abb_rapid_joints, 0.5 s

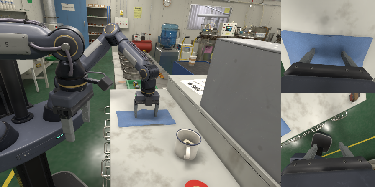R joints -10 38 39 77 -37 89 27, 460 -10 173, 0 0 -100, 42 -91 0, 75. L joints 53 31 49 97 -48 66 -34, 445 371 14, 0 0 -100, 73 69 0, 90. Torso joints 576. Camera 790 -213 456, -50 75 -43, 82 57 6
T_ROB_R: MoveAbsJ [-10.0,38.4,39.3,76.9,-37.0,88.8,27.1], vmax, fine, tool0;
T_ROB_R: g_MoveTo 74.6;
T_ROB_L: MoveAbsJ [53.3,31.2,48.6,97.5,-47.9,65.8,-33.8], vmax, fine, tool0;
T_ROB_L: g_MoveTo 89.8;
Set_torso [575.7];

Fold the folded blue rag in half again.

T_ROB_L: MoveAbsJ [53.8,30.2,48.6,99.7,-47.7,64.6,-33.0], vmax, fine, tool0;
T_ROB_L: g_MoveTo 90.5;
